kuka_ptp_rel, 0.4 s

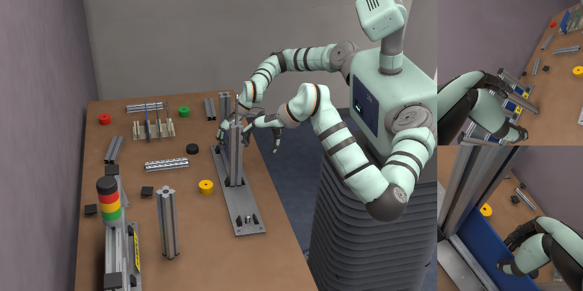R joints 47 62 -46 118 67 -81 77, 499 -200 119, -4 3 -100, 98 19 -3, 23, tips 10 22 104, 18 58 105, 4 57 105. L joints 67 67 -18 117 110 -106 63, 502 206 391, 12 -5 -99, -88 45 -13, 59, tips 6 -4 104, 18 -75 105, 3 -76 105. Torso joints 219. Base. Camera 805 1224 1142, -15 -80 -58, -98 18 0

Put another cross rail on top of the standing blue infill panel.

R: PTP_REL {A1 5.87, A2 2.77, A3 2.09, A4 -0.32, A5 9.25, A6 -3.66, A7 -0.47}
R: GRIP(62.4)
R: SET_thumb({thumb_x -0.1, thumb_y -15.4, thumb_z 0.1})
R: SET_index({index_x 0.0, index_y 15.0, index_z 0.1})
R: SET_middle({middle_x 0.0, middle_y 15.2, middle_z 0.1})
L: PTP_REL {A1 0.02, A2 -0.06, A3 -0.04, A4 -0.06, A5 -0.04, A6 -0.01, A7 -0.03}
L: GRIP(59.3)
